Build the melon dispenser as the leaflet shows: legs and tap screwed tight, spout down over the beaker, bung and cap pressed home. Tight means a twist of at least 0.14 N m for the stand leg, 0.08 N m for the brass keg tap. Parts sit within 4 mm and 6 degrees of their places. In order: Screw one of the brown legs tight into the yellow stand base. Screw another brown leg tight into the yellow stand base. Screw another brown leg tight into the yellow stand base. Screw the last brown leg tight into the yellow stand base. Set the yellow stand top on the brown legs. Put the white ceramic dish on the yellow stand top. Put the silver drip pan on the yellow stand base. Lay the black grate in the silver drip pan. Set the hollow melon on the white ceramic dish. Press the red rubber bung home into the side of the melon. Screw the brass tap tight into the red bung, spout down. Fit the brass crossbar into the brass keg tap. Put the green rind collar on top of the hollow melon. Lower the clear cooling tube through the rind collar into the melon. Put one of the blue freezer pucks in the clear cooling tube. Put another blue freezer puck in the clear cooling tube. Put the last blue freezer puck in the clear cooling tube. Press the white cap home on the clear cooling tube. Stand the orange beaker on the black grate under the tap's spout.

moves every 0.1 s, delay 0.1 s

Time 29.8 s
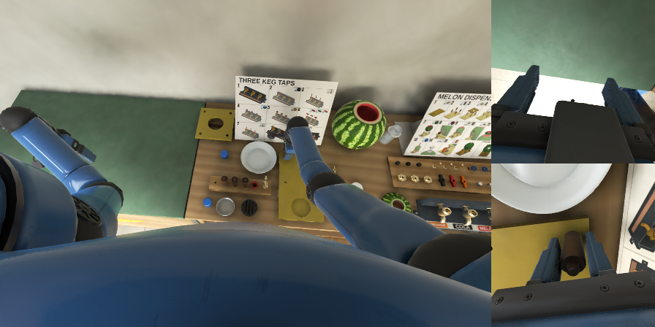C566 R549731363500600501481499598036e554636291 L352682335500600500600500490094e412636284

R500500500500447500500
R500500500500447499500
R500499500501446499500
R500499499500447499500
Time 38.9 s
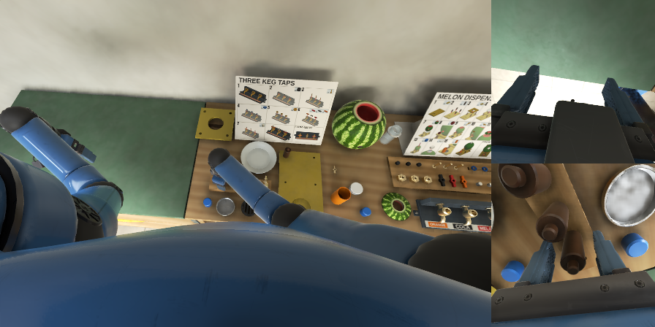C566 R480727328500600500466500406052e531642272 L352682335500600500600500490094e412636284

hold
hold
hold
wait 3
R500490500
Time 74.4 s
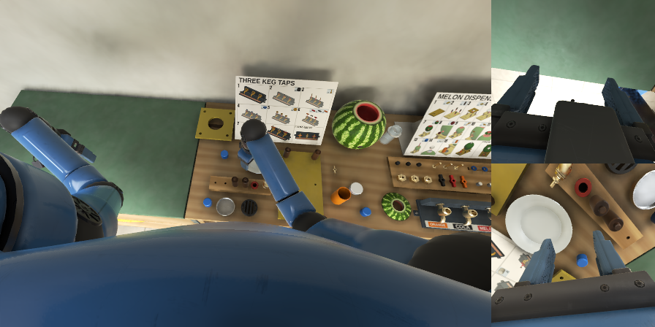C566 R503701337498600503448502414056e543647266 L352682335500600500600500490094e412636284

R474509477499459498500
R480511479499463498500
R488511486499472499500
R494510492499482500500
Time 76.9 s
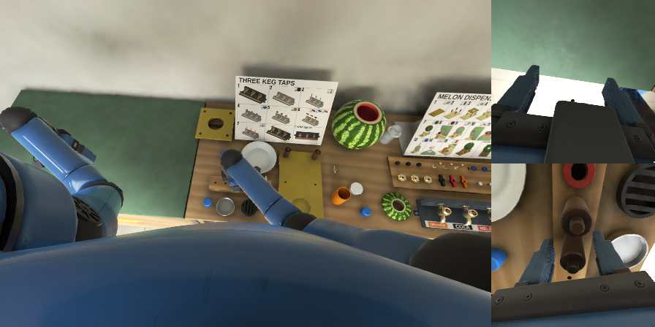C566 R491727327500600500518500402056e538645266 L352682335500600500600500490094e412636284

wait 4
R500499500500500500495
hold
hold
hold
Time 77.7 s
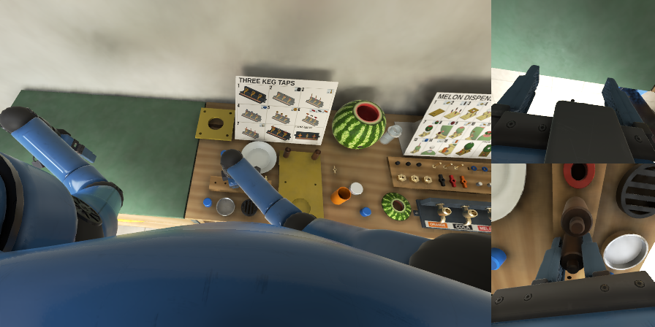C566 R491727327500600500518500402027e538645266 L352682335500600500600500490094e412636284

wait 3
R500491500
R500481500
R497475500501495501500
R494473501501488502500
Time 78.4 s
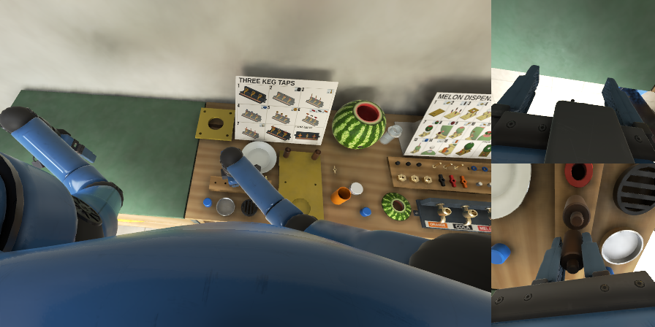C566 R490720327499600501521501402027e539646265 L352682335500600500600500490094e412636284

R493473502502485503500
R494475503502483504500
R499478505502482504500
R506479508502482502500
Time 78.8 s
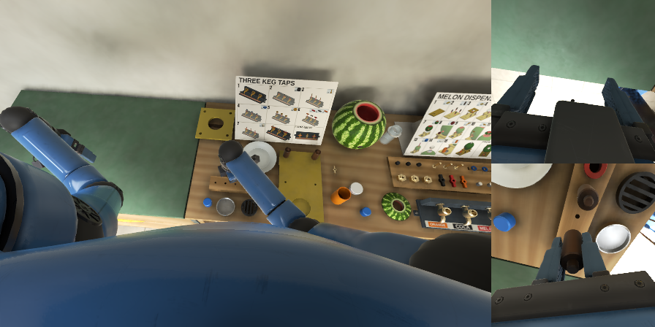C566 R488709328494600503545506411027e541647263 L352682335500600500600500490094e412636284

R517481511502482500500
R529484513502482499500
R541490514502482498500
R549496513501481497500
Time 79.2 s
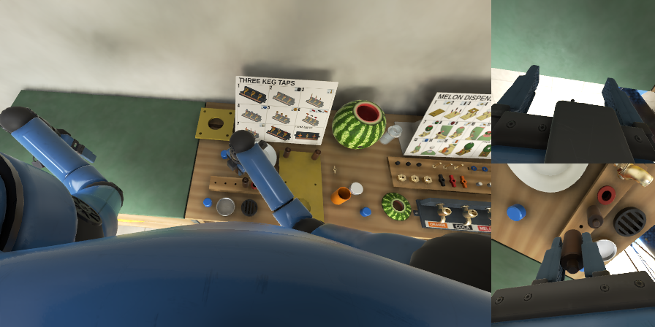C566 R501702334493600504569508428027e545648263 L352682335500600500600500490094e412636284

R549501509502481497500
R546505503503482498500
R542509499503482498500
R539512495503481498500
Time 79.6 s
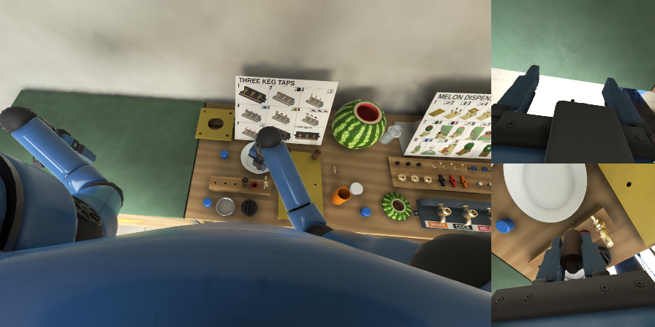C566 R521704336495600506586507450027e551649258 L352682335500600500600500490094e412636284

R542514492502481498500
R544516489500482497500
R542520487497484496500
R536523487496486495500
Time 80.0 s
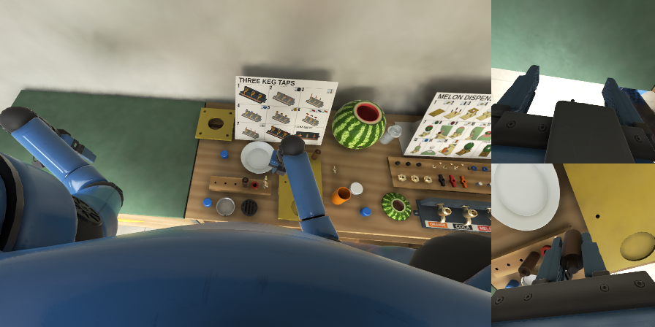C566 R540711332497600504597504476027e556651251 L352682336500600500600500490094e412636284

R524521491497490497500
R512518495498493498500
R504510498
hold
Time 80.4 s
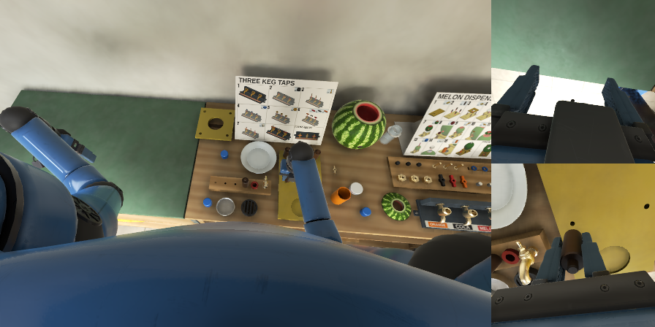C566 R547719329500600500599500487027e556651250 L352682335500600500600500490094e412636284

R500499500500500500500
hold
R500501500
R500508502
R499515504
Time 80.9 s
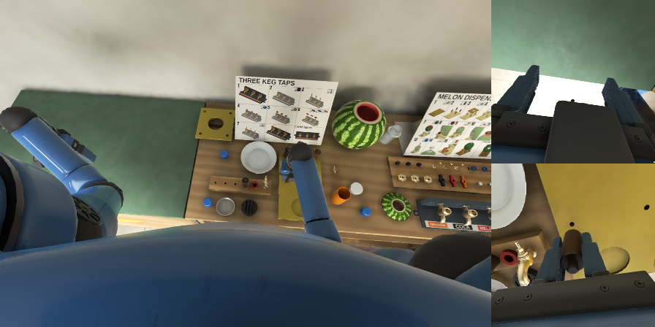C566 R547720329500600500599500487027e556651251 L352682335500600500600500490094e412636284

R500516503
R500513501
R500507500
hold
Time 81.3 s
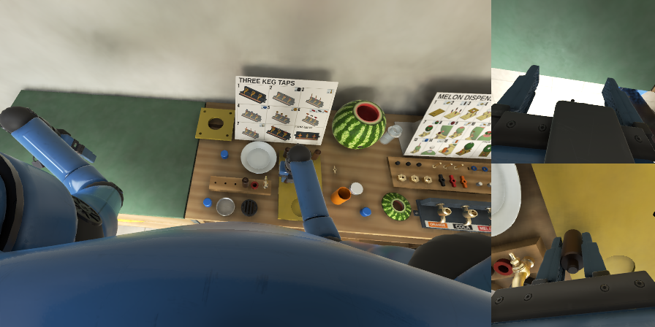C566 R547726330500600500599500487027e556650252 L352682335500600500600500490094e412636284

hold
hold
R500500499
R500503499
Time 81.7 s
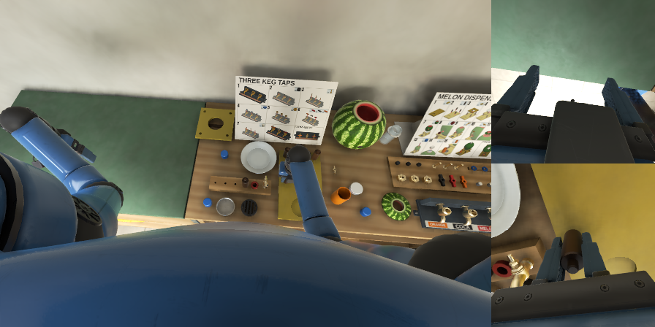C566 R547726330500600500599500487027e556650252 L352682335500600500600500490094e412636284

R500506500
R500507500
R500506500
R500503500
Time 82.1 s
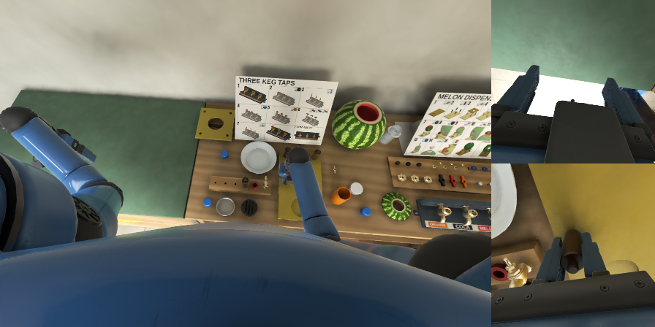C566 R547729330500600500599500487027e556650253 L352682335500600500600500490094e412636284

hold
hold
R500501500501524500500
R500501500501549500500
R500501500500558500500
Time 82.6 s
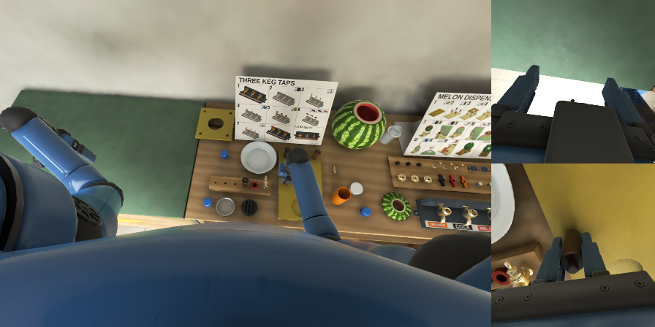C566 R547729330500600501593500462027e556650253 L352682335500600500600500490094e412636284

R500501500500558500500
R501501500501558500500
R501501500501558501500
R501501499501558501500
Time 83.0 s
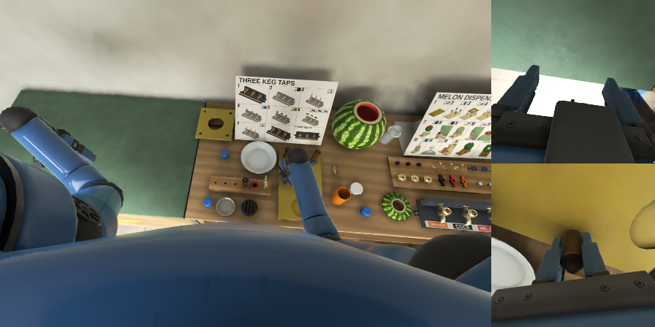C566 R547729330501600501529500404027e556650253 L352682335500600500600500490094e412636284

R501501499501559501500
R501501499501559501500
R501501499501558501500
R501501498501558501500
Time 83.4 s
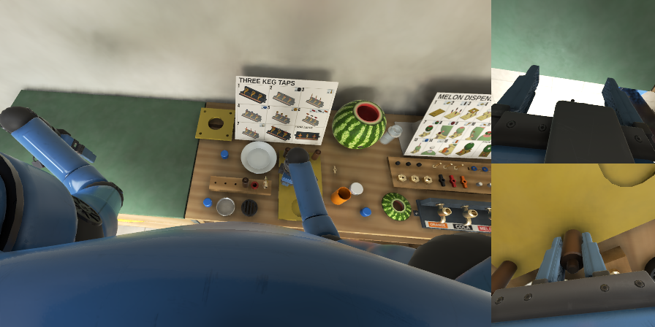C566 R547729330500600500453501412027e556650253 L352682335500600500600500490094e412636284

R501501498501559501500
R501501498500558500500
R500501498500558500500
R500501498500558501500
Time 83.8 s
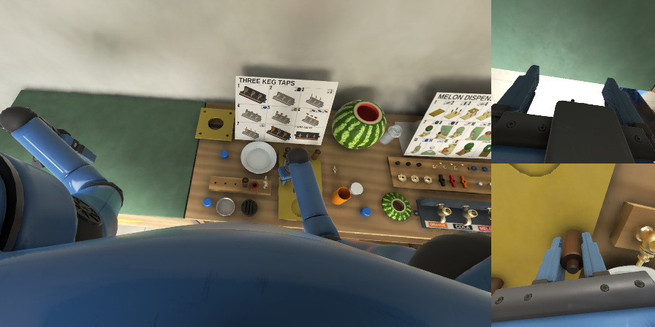C566 R547729330500600501400500492027e556650253 L352682335500600500600500490094e412636284

R500501498500558501500
R500501498500559501500
R499501498500558501500
R499501498500558501500
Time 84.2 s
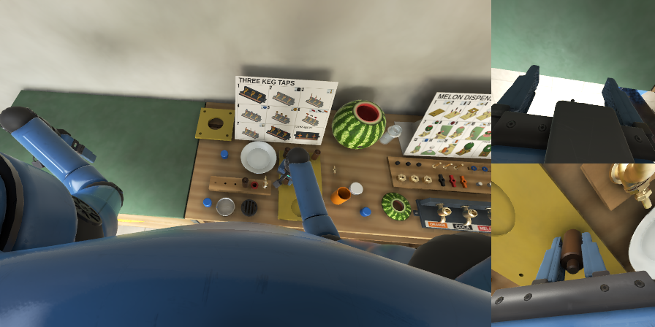C566 R547729330501600501432500573027e556650253 L352682335500600500600500490094e412636284

R499501498501558501500
R499501498501558501500
R499501499501558501500
R499501499501558501500
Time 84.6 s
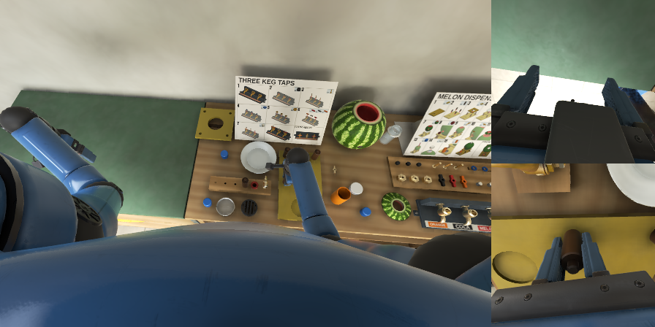C566 R547729330501600500514499599027e556650253 L352682335500600500600500490094e412636284

R499501499501558501514
R499501499501558501509
R499501500501554501500
R499500500501533500500
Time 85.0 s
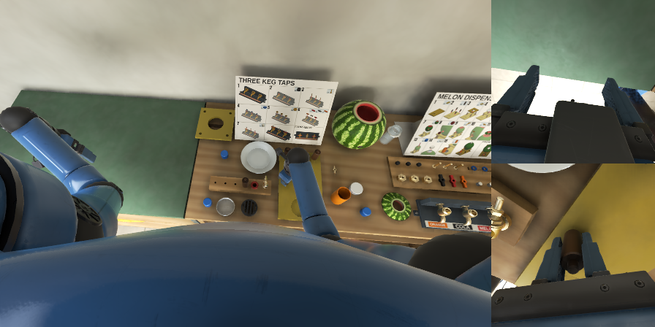C566 R547730330500600500586500552041e556650253 L352682335500600500600500490094e412636284

R500499500501507500500
R500500500500477500500
R500500500500453500500
R500500500500443500500
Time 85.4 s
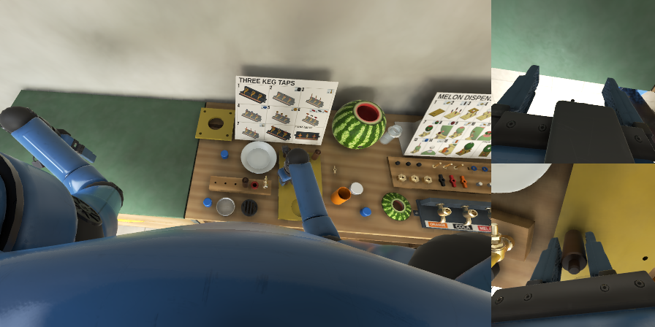C566 R547730330500600501582499558036e556650253 L352682335500600500600500490094e412636284

R500500500500442499500
R500499500500442499500
R500499500500442500500
R501500500500442500500
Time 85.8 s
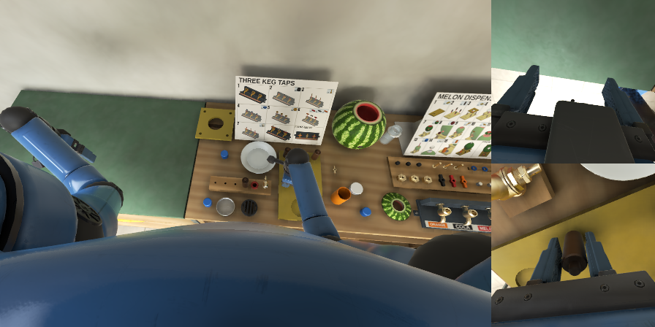C566 R547730330500600501506499600036e556650253 L352682335500600500600500490094e412636284

R500500500500442499500
R500500500500442499500
R500500500499442499500
R500500500499442499500
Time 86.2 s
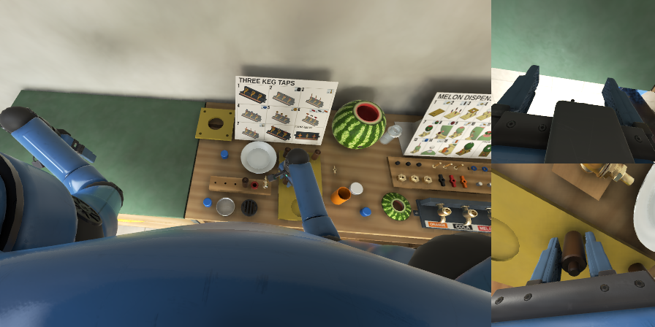C566 R547730330500600501426499567036e556650253 L352682335500600500600500490094e412636284

R500499500500442500500
R500500499500442500500
R500500499500442499500
R500500500500441499500
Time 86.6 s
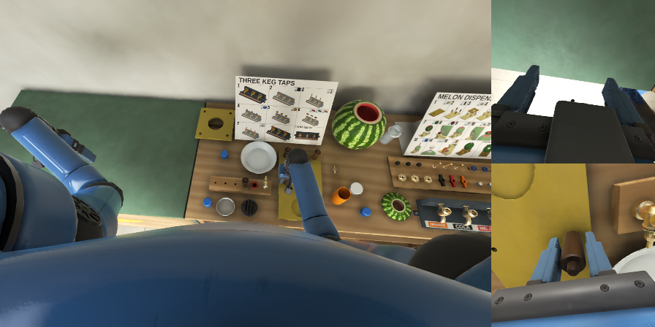C566 R547730330500600501401500484036e556650253 L352682335500600500600500490094e412636284

R500500500500441500500
R500499500500442500500
R500499500500442499500
R500500500500442499500
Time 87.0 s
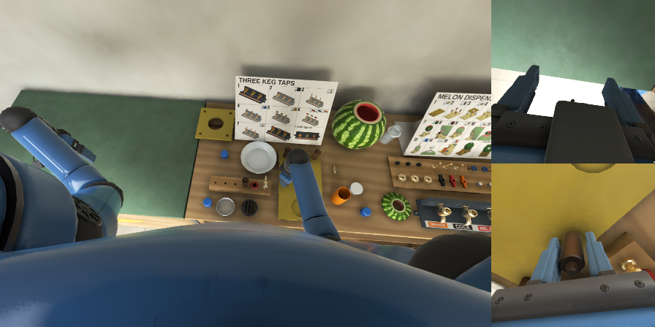C566 R547730330500600501451501413036e556650253 L352682335500600500600500490094e412636284

R500500500500442499500
R500500500500442499500
R500500500500442499500
R500500500500442500500
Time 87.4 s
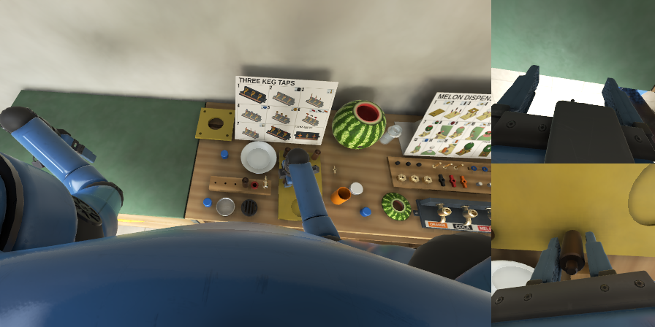C566 R547730330500600501527501404036e556650253 L352682335500600500600500490094e412636284

R501499500500442500486
R501499500500442499500
R500500499500446499500
R500500500500467500500
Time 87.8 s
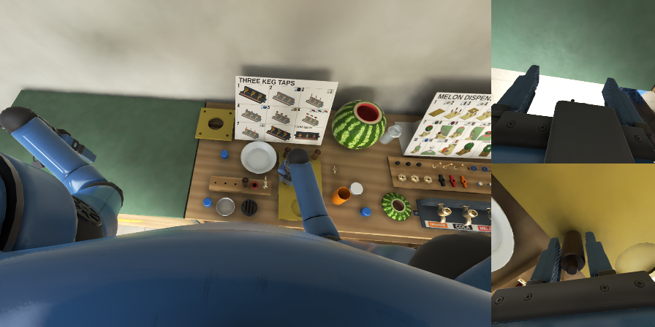C566 R547730330500600501592500461034e556650253 L352682335500600500600500490094e412636284

R500500500500489500500
hold
R500500500500500500494
hold
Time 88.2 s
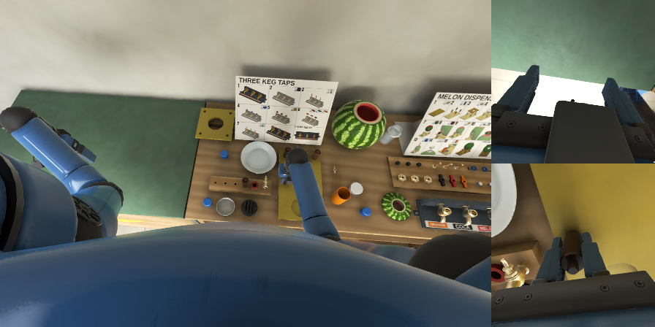C566 R547730330500600501599500490027e556650253 L352682335500600500600500490094e412636284

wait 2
R500500499500504500500
R500500499500525500500
R500500500500547500500
R500500500500556501500
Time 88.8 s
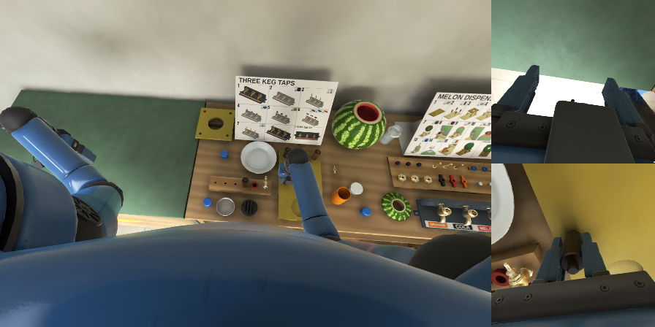C566 R547730330500600501596500473027e556650253 L352682335500600500600500490094e412636284

R500500499500558501500
R500500499500559501500
R500500499500559501500
R500500499501558501500
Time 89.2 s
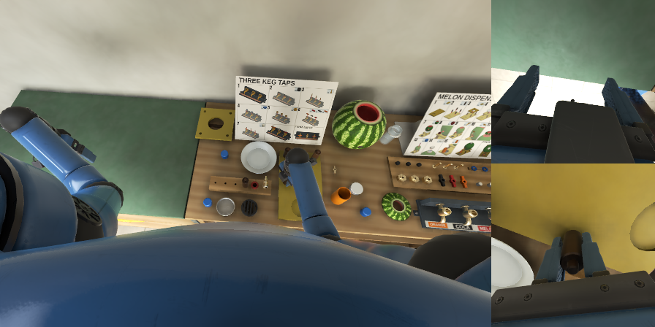C566 R547730330501600501541500409027e556650253 L352682335500600500600500490094e412636284

R500500499501558501500
R500500499501558501500
R500500499501558501500
R500500499501558501500
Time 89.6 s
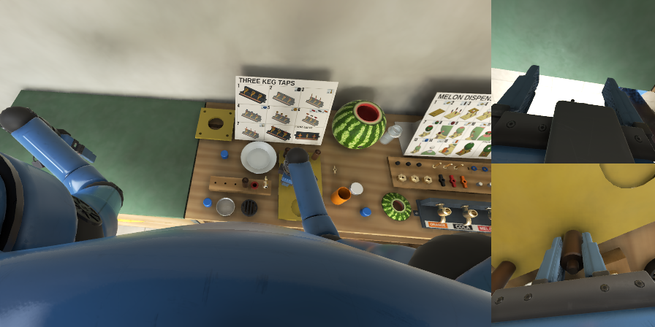C566 R547730330501600500445500417027e556650253 L352682335500600500600500490094e412636284

R500500499501558501500
R500500498501559501500
R500500498501559500500
R500500498501558500500
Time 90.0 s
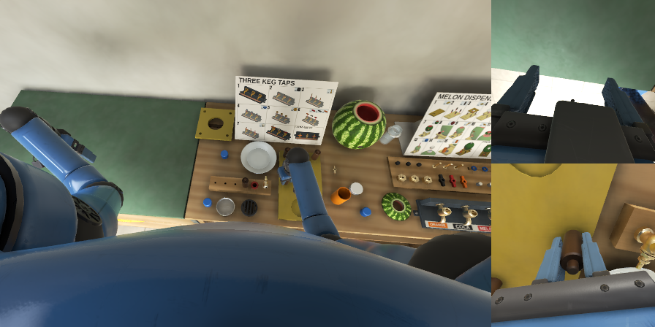C566 R547730330500600500400500492027e556650253 L352682335500600500600500490094e412636284

R500500498501558500500
R500500498501558500500
R500500498501558501500
R499500498501558501500
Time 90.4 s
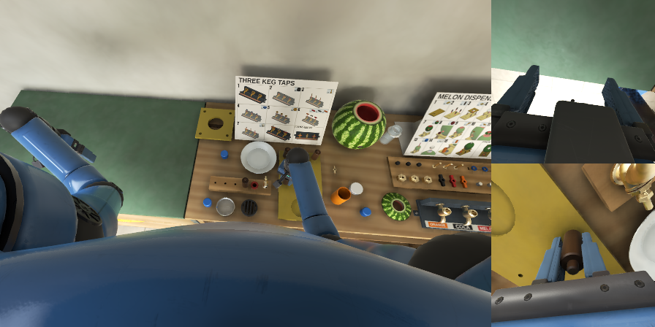C566 R547730330500600500431500572027e556650253 L352682335500600500600500490094e412636284

R499500498501559501500
R499500499501559501500
R499500499501558501500
R499500499501558501500
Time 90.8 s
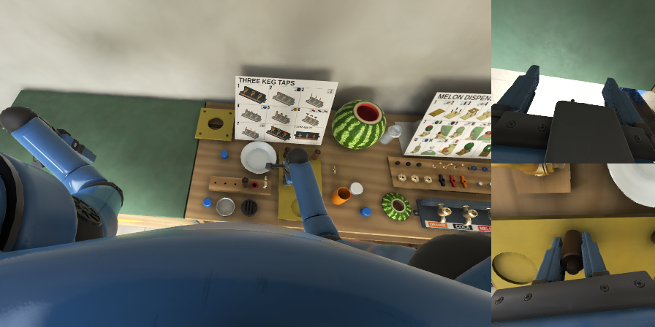C566 R547730330501600500514500599027e556650253 L352682335500600500600500490094e412636284

R499500499501558501514
R499500499501558501509
R499500499501554501500
R499500500501533500500
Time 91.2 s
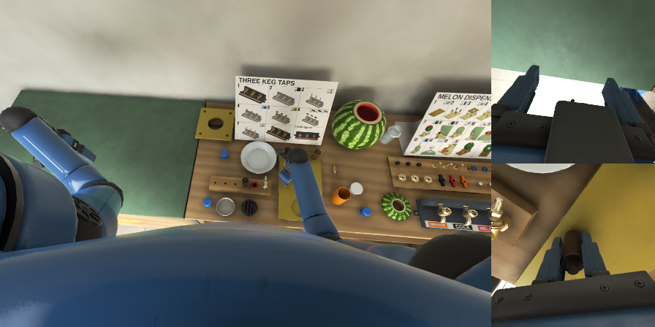C566 R547730330500600500580500560027e556650253 L352682335500600500600500490094e412636284

R500500500501507500500
R500500500501477500500
R500500500500453500500
R500500500500443500500
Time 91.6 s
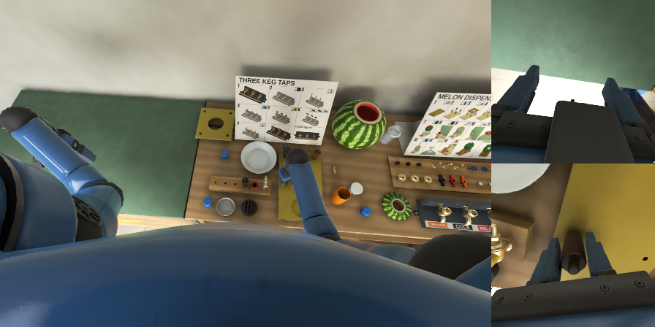C566 R547730330500600501587499549036e556650253 L352682335500600500600500490094e412636284

R500500500500442500500
R500499500500442499500
R500499500500442499500
R500500500500442500500
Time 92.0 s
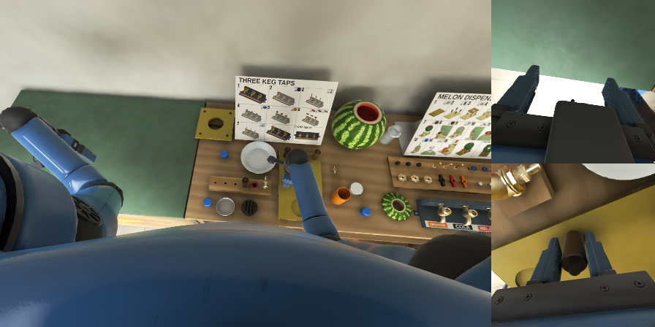C566 R547730330501600501506499600036e556650253 L352682335500600500600500490094e412636284

R500500500500442500500
R500500500500442499500
R500500500500442499500
R500500500499442499500
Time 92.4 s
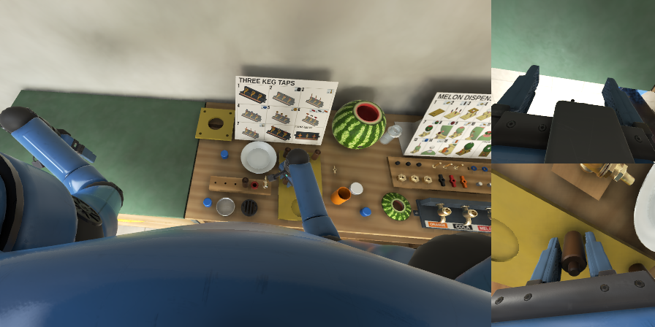C566 R547730330500600501426499567036e556650253 L352682335500600500600500490094e412636284

R500499500499442499500
R500499500500442500500
R500500499500441500500
R500500499500442499500
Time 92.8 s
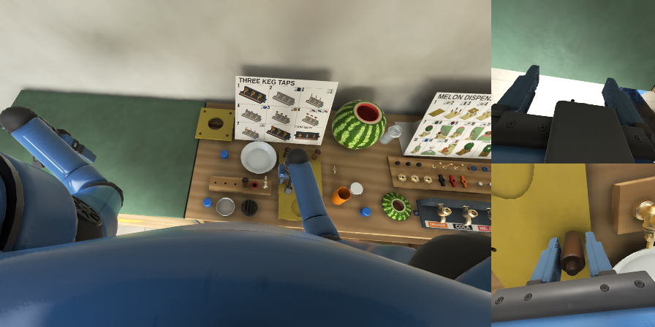C566 R547730330500600501400500495036e556650253 L352682335500600500600500490094e412636284

R500500500500442499500
R500500500500442499500
R501500500500442499500
R500500500500442500500
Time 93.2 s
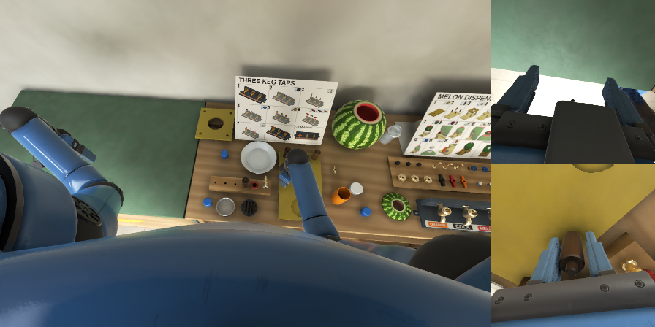C566 R547730330500600501451501413036e556650253 L352682335500600500600500490094e412636284

R500499500499442500500
R500499500500442499500
R500500500500442499500
R500500500500441499500
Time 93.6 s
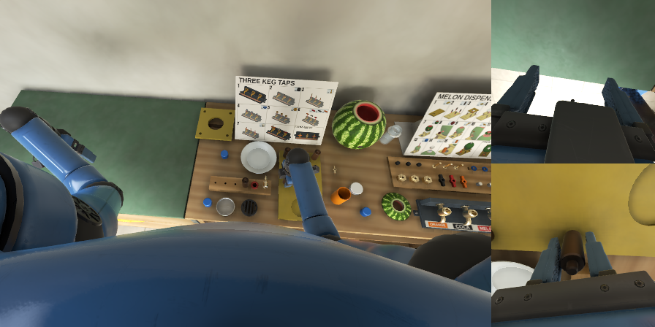C566 R547730330500600501527501404036e556650253 L352682335500600500600500490094e412636284

R500500500500442500486
R500500499500442500500
R500500500500446499500
R500499500500467499500
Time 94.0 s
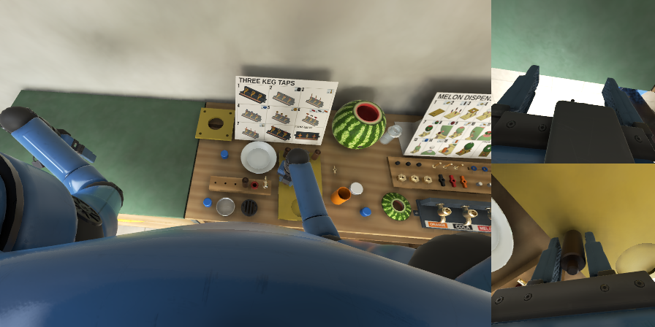C566 R547730330500600501596500471028e556650253 L352682335500600500600500490094e412636284

R500499500500489500500
R500499500500499500494
hold
hold
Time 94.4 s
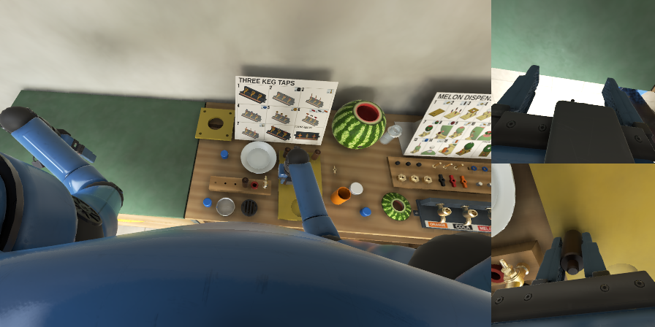C566 R547730330500600501599500490027e556650253 L352682335500600500600500490094e412636284

hold
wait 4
R500498500500525500500
R500499500500549500500
R500499500500557500500
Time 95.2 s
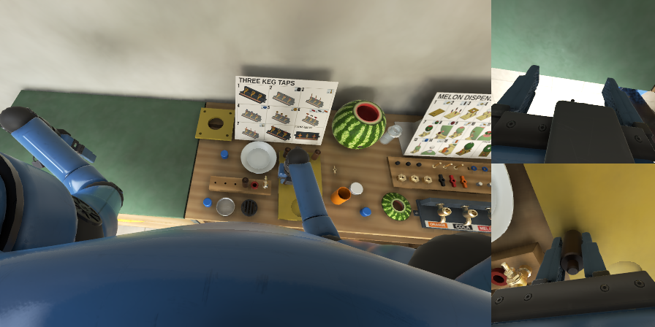C566 R547730330500600501597500474027e556650253 L352682335500600500600500490094e412636284

R500499500501558501500
R500499500501558501500
R501499500500558501500
R501499500501559501500
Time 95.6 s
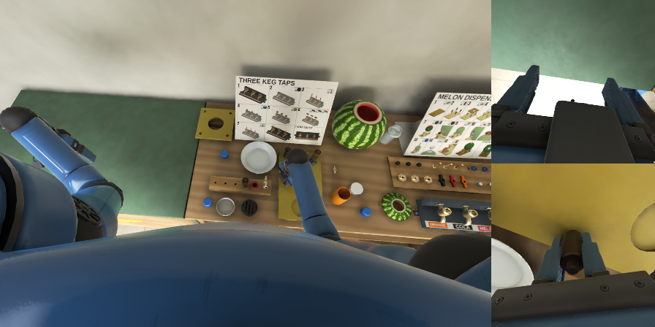C566 R547730330501600501541500409027e556650253 L352682335500600500600500490094e412636284

R501499499501559501500
R501499499501558501500
R501499499501558501500
R501499499501558501500
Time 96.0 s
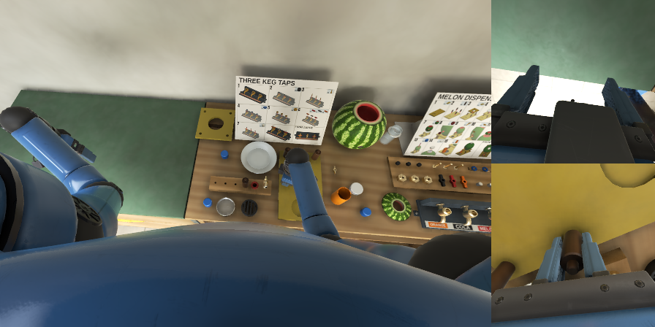C566 R547730330500600500444500417027e556650253 L352682335500600500600500490094e412636284

R501499498501558501500
R500499498501558500500
R500499498501558500500
R500499498501558501500
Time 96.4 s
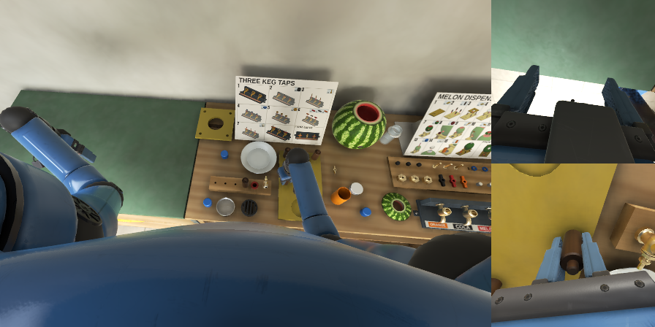C566 R547730330500600500402500480027e556650253 L352682335500600500600500490094e412636284

R500499498501558501500
R500499498500558500500
R499499498500559501500
R499499498501559501500
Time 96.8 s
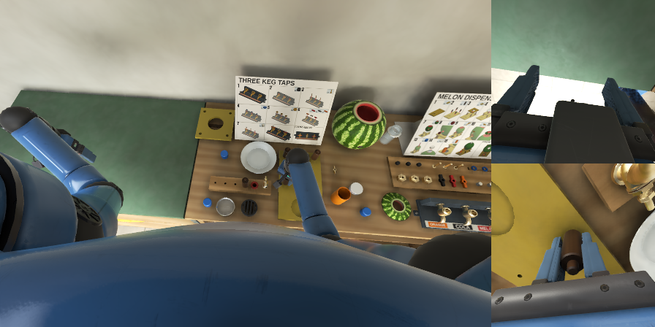C566 R547730330501600501423500564027e556650253 L352682335500600500600500490094e412636284

R499499499500558501500
R499499499501558501500
R499499499501558501500
R499499500501558501500
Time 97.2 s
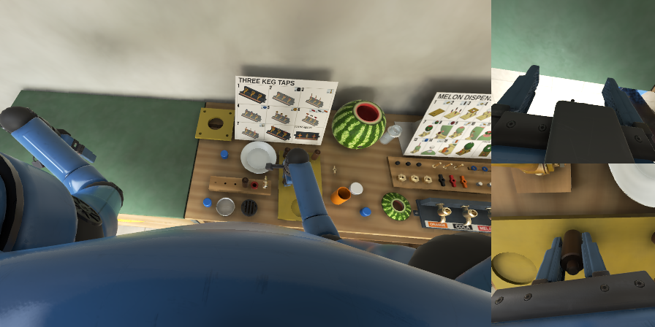C566 R547730330501600500514500599027e556650253 L352682335500600500600500490094e412636284

R499499500501558501514
R499499500501558501509
R499499500501554501500
R499499501501533500500
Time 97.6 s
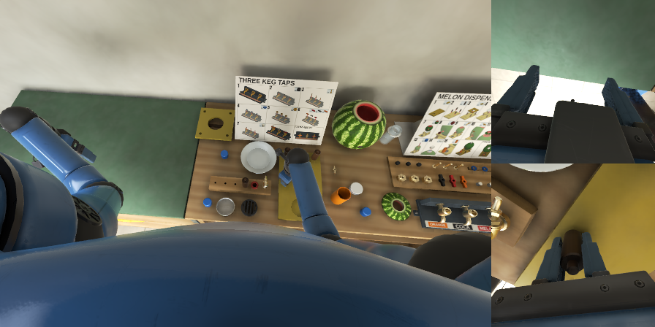C566 R547730330500600500585500552027e556650253 L352682335500600500600500490094e412636284

R499499501501508500500
R499499501501479500500
R500499500501456500500
R500500499500448500500
